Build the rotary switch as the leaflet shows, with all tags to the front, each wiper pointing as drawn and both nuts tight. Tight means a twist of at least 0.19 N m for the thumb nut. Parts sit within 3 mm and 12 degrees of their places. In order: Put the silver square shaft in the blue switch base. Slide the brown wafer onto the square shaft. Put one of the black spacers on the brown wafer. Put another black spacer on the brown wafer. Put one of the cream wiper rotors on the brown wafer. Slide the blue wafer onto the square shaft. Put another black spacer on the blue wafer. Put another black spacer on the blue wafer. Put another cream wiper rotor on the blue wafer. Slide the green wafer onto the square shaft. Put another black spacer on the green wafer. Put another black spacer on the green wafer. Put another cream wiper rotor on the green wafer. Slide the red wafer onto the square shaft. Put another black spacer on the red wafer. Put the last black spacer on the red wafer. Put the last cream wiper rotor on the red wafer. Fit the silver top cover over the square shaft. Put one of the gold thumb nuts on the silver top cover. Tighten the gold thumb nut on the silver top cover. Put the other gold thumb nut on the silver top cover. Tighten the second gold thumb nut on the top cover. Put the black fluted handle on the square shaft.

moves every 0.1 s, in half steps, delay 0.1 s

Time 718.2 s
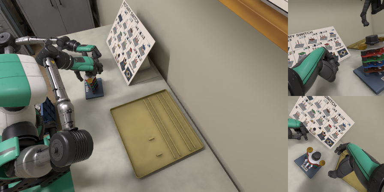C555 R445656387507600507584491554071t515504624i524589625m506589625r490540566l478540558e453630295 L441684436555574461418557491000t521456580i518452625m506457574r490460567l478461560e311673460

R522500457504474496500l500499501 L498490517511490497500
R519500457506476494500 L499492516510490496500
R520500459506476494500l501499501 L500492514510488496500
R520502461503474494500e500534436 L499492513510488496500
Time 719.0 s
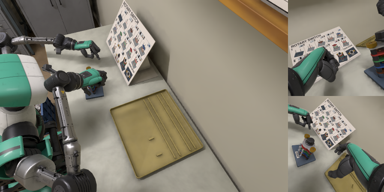C555 R453657371511598516559481579071t515504624i524589625m506589625r490540566l479539560e456645269 L440681442563575480423562486000t521456580i518452625m506457574r490460567l478461560e308672458

R507502487501490499500 L499496504504496498500
hold
hold
hold
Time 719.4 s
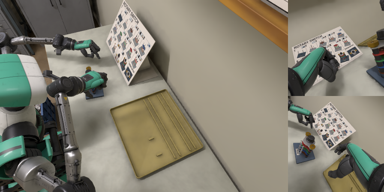C555 R455657369511598517554479582071t515504624i524589625m506589625r490540566l479539560e456649264 L440681443565575484424563486000t521456580i518452625m506457574r490460567l478461560e308671457

Lt500500502i499497501m500500501
R500498500 Lt499502518i498483504m500499512r500501504l500501501
Lt497519538i500467504m498486534r499499524l501503514
Lt495542541i503456501m498463547r497473550l499490538
Lt495552526i504460497m498443538r497445551l495456546
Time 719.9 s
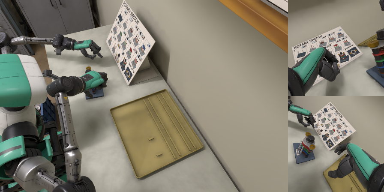C555 R455657369511598517554479582071t515504624i524589625m506589625r490540566l479539560e456649265 L440681443565575484424563486007t519463608i516430629m505452598r490462581l478464568e308671457

Lt497538508i504473496m500456518r498436530l493437529
Lt499521498i502485496m500474502r500463508l496445505
Lm500487499r501482498l499475495
Lr500492498l501492497
